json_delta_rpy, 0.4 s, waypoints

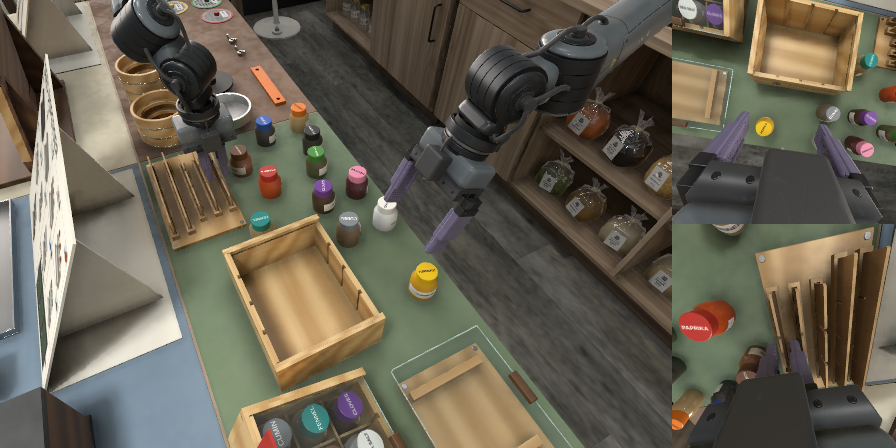R 204 -340 849, 0 0 -100, 71 -70 0, 20. L 303 53 959, 30 -30 -91, -71 -71 0, 94. Base. Camera 711 61 1415, -61 -19 -77, -31 95 1

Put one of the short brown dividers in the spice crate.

{"right": {"position": {"x": -0.5, "y": 0.1, "z": -11.0}, "rotation": {"roll": 0.0, "pitch": -0.1, "yaw": -0.5}}, "left": {"position": {"x": 0.1, "y": -0.2, "z": 0.0}}, "base": {"forward": 0.5, "left": 0.1, "turn_left": 0.0}}
